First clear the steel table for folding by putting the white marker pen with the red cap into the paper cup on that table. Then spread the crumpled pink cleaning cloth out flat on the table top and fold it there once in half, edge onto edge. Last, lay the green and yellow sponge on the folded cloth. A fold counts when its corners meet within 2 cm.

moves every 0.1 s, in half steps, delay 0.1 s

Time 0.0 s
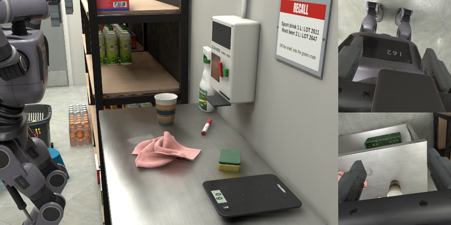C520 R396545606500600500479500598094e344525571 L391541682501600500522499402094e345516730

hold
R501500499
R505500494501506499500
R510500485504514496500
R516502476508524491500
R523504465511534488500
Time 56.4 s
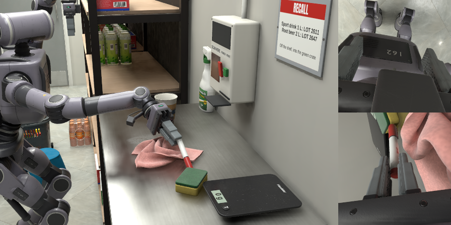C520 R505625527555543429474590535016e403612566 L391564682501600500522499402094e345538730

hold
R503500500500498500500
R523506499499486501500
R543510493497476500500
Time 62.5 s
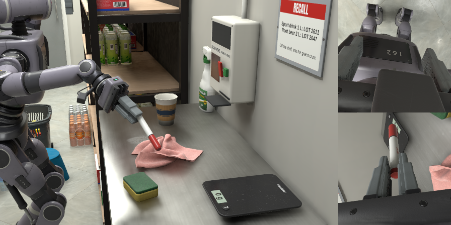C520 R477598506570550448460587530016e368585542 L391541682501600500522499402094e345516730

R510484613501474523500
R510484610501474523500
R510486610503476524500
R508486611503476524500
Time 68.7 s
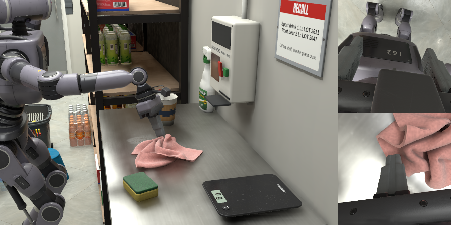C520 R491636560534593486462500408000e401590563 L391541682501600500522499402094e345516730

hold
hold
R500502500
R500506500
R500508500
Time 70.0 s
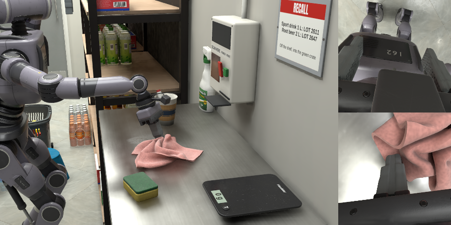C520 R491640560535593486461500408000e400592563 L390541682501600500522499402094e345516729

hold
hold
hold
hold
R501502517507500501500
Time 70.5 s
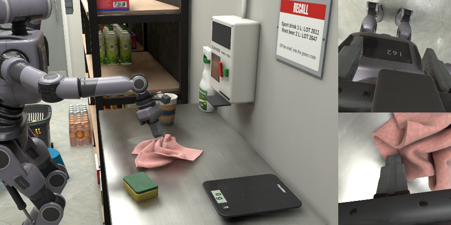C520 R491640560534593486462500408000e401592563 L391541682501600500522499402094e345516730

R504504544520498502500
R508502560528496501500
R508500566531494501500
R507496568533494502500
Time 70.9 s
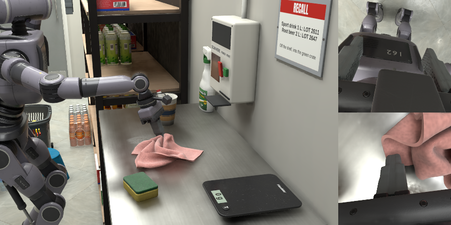C520 R492640568534594498463512408000e402593564 L391541682501600500522499402094e345516729

R507494565533494502500
R507496565531494501500
R507498565530496502500
R505500552524496503500
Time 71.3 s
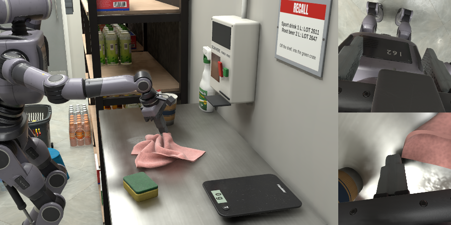C520 R494639583532592523467534412000e404594567 L391541682501600500522500402094e345516729

R503500524
hold
hold
hold
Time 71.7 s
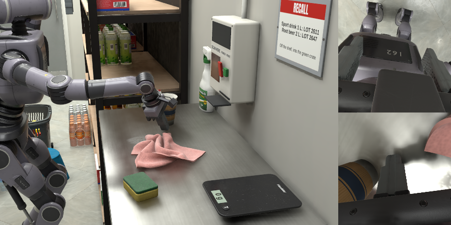C520 R494639590531589533468542415000e406595570 L391541682501600500522500402094e345516729

R501486490507512501500
R501474477514526502500
R501476466517530505500
R499486459517530505500
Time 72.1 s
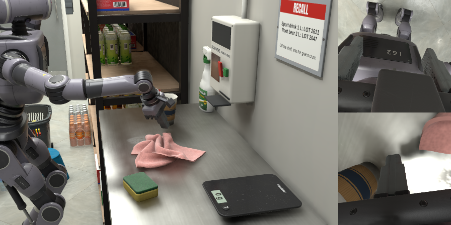C520 R495636586534587535457548423000e405595568 L391541682501600500522499402094e345516729

R499494453516530503500
R498502451516528503500
R500514460510518504500
R503522476
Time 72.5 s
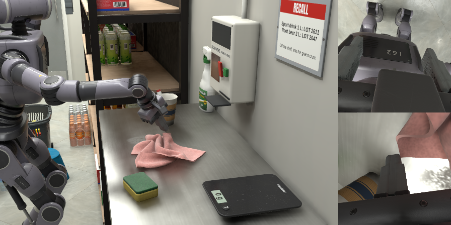C520 R494635576539584538441554440000e402595565 L391541682501600500522499402094e345516730

R501514490500502500500
R500504497
hold
hold
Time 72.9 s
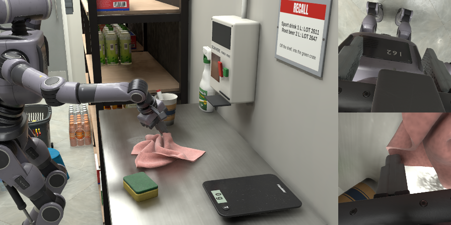C520 R495638574539584538440554442000e402596565 L391541682501600500522499402094e345516730

hold
R500504500
R500508500
R500510500
R500510500
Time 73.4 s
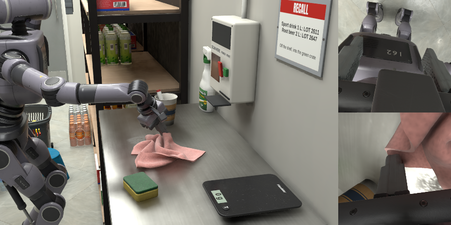C520 R495639574539584538440554442000e402596565 L391541682501600500522500402094e345516730

R501510501
R501510501500498500500
R500500500500500500500
hold
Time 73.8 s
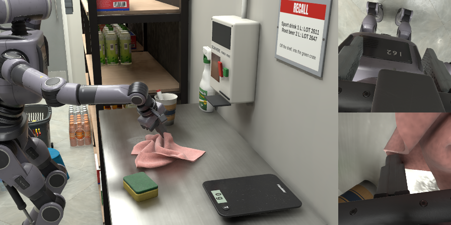C520 R495640574539584538440555442000e402596566 L390541682501600500522499402094e345516730

hold
hold
hold
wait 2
R500502516500498500500
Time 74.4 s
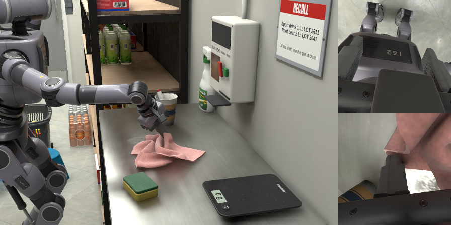C520 R495639574539584538440555442000e402596565 L391541682501600500522499402094e345516730

R497504537
R493504550
R492504552
R492504552
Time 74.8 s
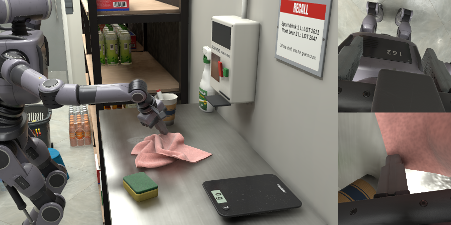C520 R494640582539584538440555441000e400597564 L390541682501600500522499402094e345516730

R492506552
R495506536
R498504514
hold
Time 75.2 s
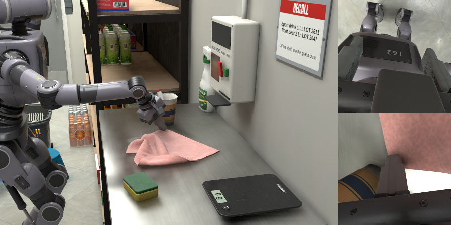C520 R492640591539584538440555441000e399598562 L390541682501600500522499402094e345516729

hold
hold
R491468486
R480438469497498500500
R471444448486496501500
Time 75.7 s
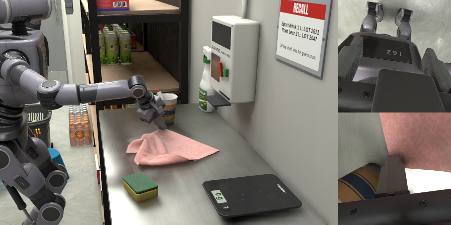C520 R492637590539584538440554441000e399597562 L391541682501600500522500402094e345516729

R465466431473494503500
R461484420465492504500
R458494412462492504500
R456496408459492504500
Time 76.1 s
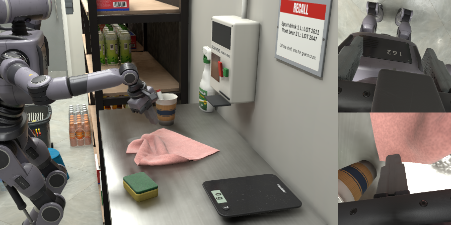C520 R484629576536590524442542430000e393592556 L391541682501600500522499402094e345516730

R458496409459492504500
R459494410460492502500
R459496413462490504500
R466508427468492503500
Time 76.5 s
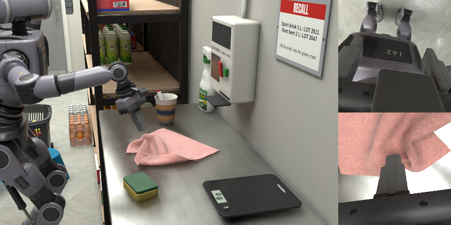C520 R474628555534594497446517417000e385589550 L391541682501600500522499402094e345516729

R473522446476496503500
R485542468486498501500
R495554488
R499536499
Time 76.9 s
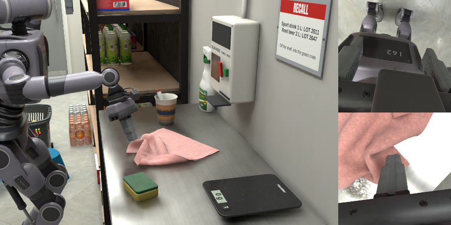C520 R468633543533593481450500413000e379589547 L391541682501600500522499402094e345516730

hold
hold
hold
hold
R500504500
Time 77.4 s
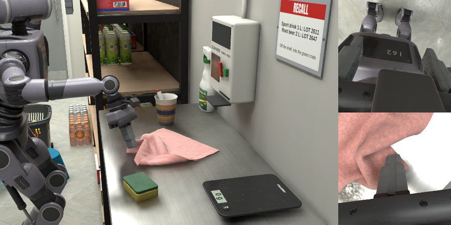C520 R468637543533593481450500413000e379589546 L391541682501600500522499402094e345516730

R500508500
R500512500
R500512500
R500510500
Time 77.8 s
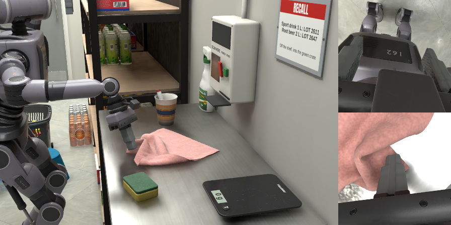C520 R468639543533593481450500414000e379590546 L391541682501600500522500402094e345516730

R500510500
R500510500
R500500500
hold
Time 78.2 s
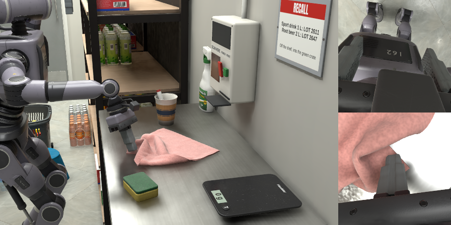C520 R468640543533592481450500414000e378590546 L390541682501600500522499402094e345516730

hold
hold
hold
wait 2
R481502507
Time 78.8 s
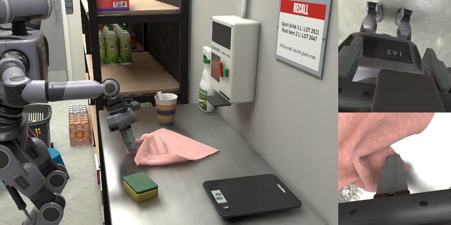C520 R468640543533593481450500414000e379590546 L391541682501600500522499402094e345516730

R454502518501498501500
R439502524501496501500
R438504525500496500500
R448504532500496500500
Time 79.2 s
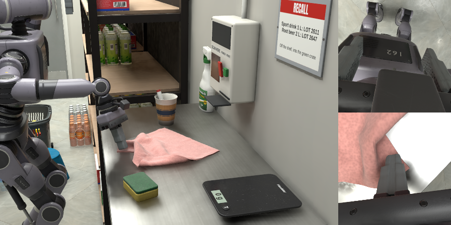C520 R458640547533593482451500413000e371588543 L391541682501600500522499402094e345516729

R460504539501496501500
R473504548
R488504559500496503500
R500504567
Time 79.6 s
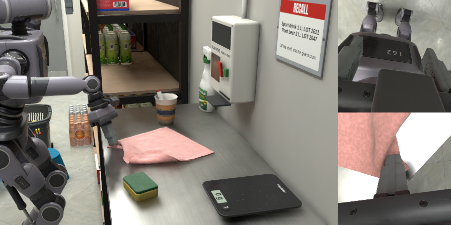C520 R450640556533593482453500412000e364585541 L390541682501600500522499402094e345516729

R506504569501496501500
R507504570
R509504572500496500500
R507504552
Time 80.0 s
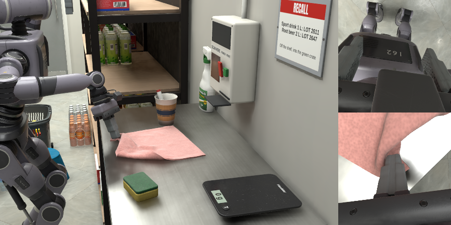C520 R451640573533593483456499410000e372588544 L390541682501600500522500402094e345516729

hold
hold
hold
R508462497
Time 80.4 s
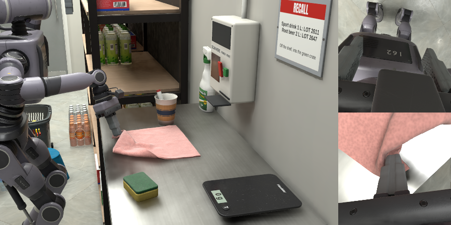C520 R451640576533593483457499410000e373589544 L390541682501600500522499402094e345516730

R518428492
R541436478498500493500
R560464462495500488500
R576484450493500483500
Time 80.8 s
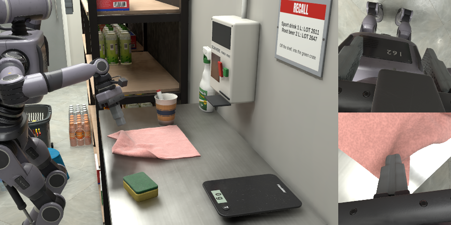C520 R457629572536591483457500410000e375588545 L390541682501600500522499402094e345516730

R586496445492500482500
R590500443492500482500
R590500443490500481500
R589502442490500481500
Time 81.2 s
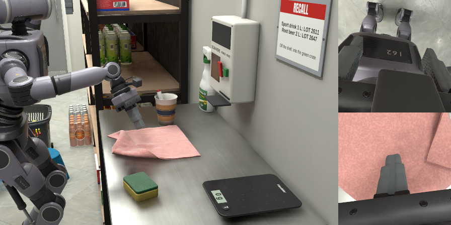C520 R476627560547585478457500410000e382591548 L391541682501600500522499402094e345516730

R587502444490500481500
R579508450492500482500
R567520458493500483500
R549538469
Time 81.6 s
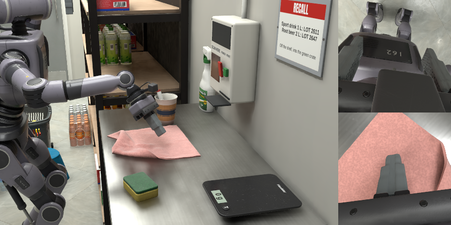C520 R494629548558577473457501410000e390594554 L391541682501600500522499402094e345516730

R531552480
R516538490
hold
hold
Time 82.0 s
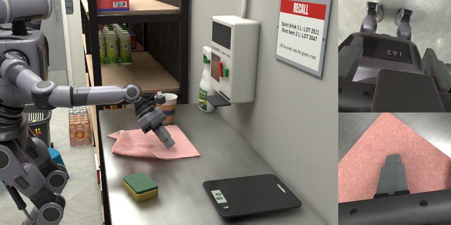C520 R501637544560575472457501410000e395597559 L391541682501600500522499402094e345516730

hold
hold
R500504500
R500508500499500499500
R499510499
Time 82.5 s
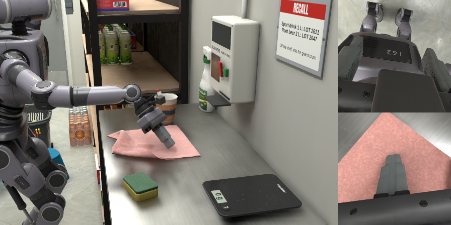C520 R500637545560575472457501410000e395597559 L391541682501600500522499402094e345516730

R499510499
R500508500
R499510501499500501500
R497514500
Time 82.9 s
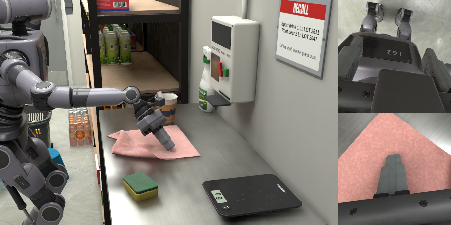C520 R500639545561574471457501410000e395598558 L391541682501600500522499402094e345516730

R500500500500500500500
hold
hold
R500502500
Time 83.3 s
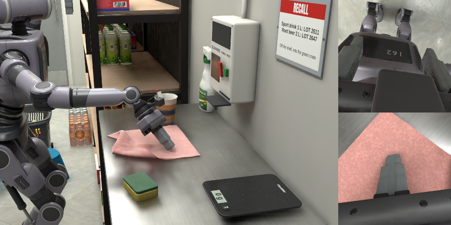C520 R500639545561574471457500410000e395598558 L391541682501600500522500402094e345516730

hold
hold
R503502497
R512504487500500503500
R523504477
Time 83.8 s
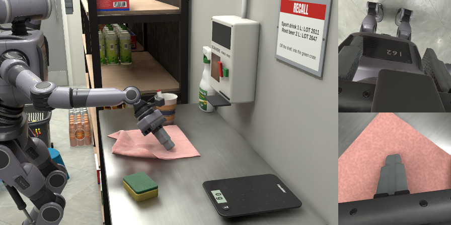C520 R500639544561574471457500410000e395598558 L390541682501600500522499402094e345516730

R528504471
R526506470
R526506470499502501500
R524506473
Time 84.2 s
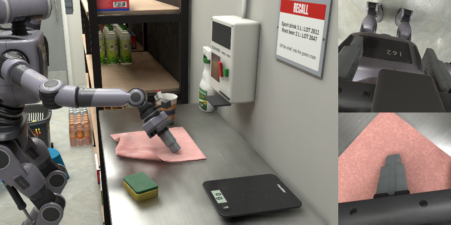C520 R506639539560574471457500410000e401598565 L390541682501600500522499402094e345516730

R515506484
hold
hold
hold
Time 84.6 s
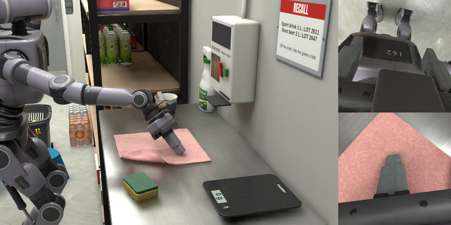C520 R509639535560575471456500410000e407596572 L390541682501600500522499402094e345516730

R490474499501504501540
R479450500504512504540
R470456498509528505540
R465480501515540508532
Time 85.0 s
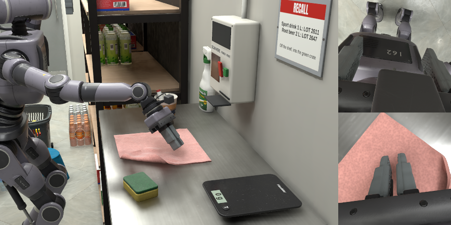C520 R506632535556576468450501414028e405594568 L391541681501600500522500402094e345516730

R459496501516546509500
R453500501518548510500
R449500503518546510500
R448500505518546510500
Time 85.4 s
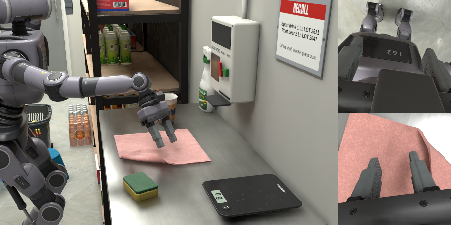C520 R496631535538584462423506437045e404592567 L391541682501600500522500402094e345516729

R449502503515546510500
R449502503515548510500
R449500506518548510500
R449500506518546510500
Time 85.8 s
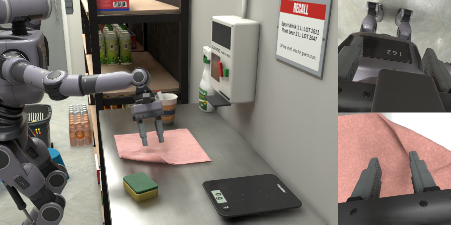C520 R485631536517591463405506469045e404591567 L391541682501600500522500402094e345516729

R450500509518546510500
R454500507515544510500
R472500505509526508500
R492500503503508503500
